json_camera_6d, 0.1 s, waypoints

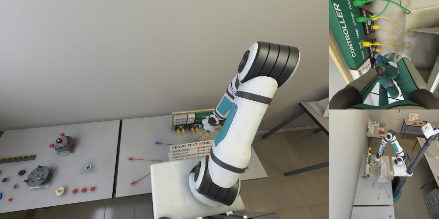R 297 131 933, 2 37 93, -78 59 -22, 21, tips 0 32 88, 11 -7 144, -6 -8 127, -11 9 145, 18 4 104. Base. Camera 1875, 0 -60 -80
{"arm": {"position": [0.297, 0.131, 0.933], "rotation": [0.625, 0.720, -0.304, -0.781, 0.586, -0.216], "gripper": 0.021, "thumb": [0.000, 0.032, 0.088], "index": [0.011, -0.007, 0.144], "middle": [-0.006, -0.008, 0.127], "ring": [-0.011, 0.009, 0.145], "little": [0.018, 0.004, 0.104]}, "base": [0.000, 0.000, 0.000]}

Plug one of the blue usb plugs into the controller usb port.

{"arm": {"position": [0.328, 0.132, 0.951], "rotation": [0.708, 0.669, -0.228, -0.707, 0.670, -0.229], "gripper": 0.019, "thumb": [0.000, 0.028, 0.100], "index": [-0.005, 0.002, 0.132], "middle": [-0.013, -0.017, 0.112], "ring": [0.003, -0.003, 0.133], "little": [0.020, 0.006, 0.093]}, "base": [0.000, 0.000, 0.000]}
